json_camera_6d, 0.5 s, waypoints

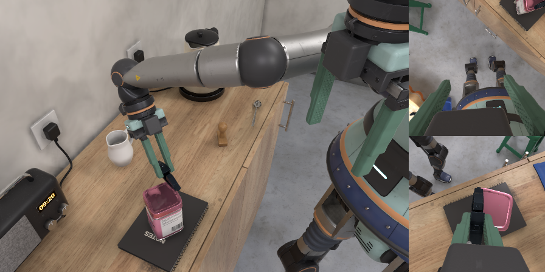R -92 78 764, 30 90 32, -80 42 -44, 18. L 156 2 391, -1 72 69, -35 -65 68, 80. Camera 764, 0 -72 -69
{"right": {"position": [-0.092, 0.078, 0.764], "rotation": [0.525, 0.124, -0.842, -0.797, 0.419, -0.436], "gripper": 0.018}, "left": {"position": [0.156, 0.002, 0.391], "rotation": [-0.938, 0.235, -0.253, -0.346, -0.650, 0.676], "gripper": 0.080}}

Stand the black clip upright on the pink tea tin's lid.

{"right": {"position": [-0.120, 0.116, 0.746], "rotation": [0.415, 0.172, -0.894, -0.880, 0.326, -0.346], "gripper": 0.011}, "left": {"position": [0.156, 0.002, 0.391], "rotation": [-0.938, 0.236, -0.253, -0.346, -0.651, 0.676], "gripper": 0.080}}
